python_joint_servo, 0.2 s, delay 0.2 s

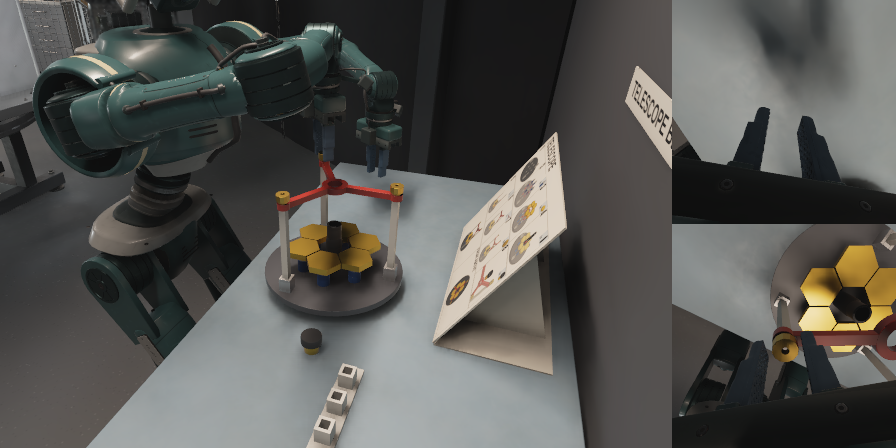R joints 105 0 -87 103 -76 90 -120, 305 87 1034, 2 -1 -100, 69 -73 3, 33. L joints 98 76 -107 124 -94 81 -72, 358 318 910, 0 0 -100, 87 -50 0, 28. Torso joints 385. Base. Camera 622 -753 1382, -28 82 -50, 94 33 1
right.servo_j([1.830, -0.006, -1.522, 1.790, -1.328, 1.578, -2.096])
right.gripper.move(0.033)
left.servo_j([1.708, 1.320, -1.873, 2.159, -1.636, 1.413, -1.250])
left.gripper.move(0.028)
torso.move(0.385)
base.move(0.000, 0.000, 0.000)

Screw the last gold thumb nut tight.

right.servo_j([1.769, -0.013, -1.470, 1.787, -1.376, 1.642, -2.868])
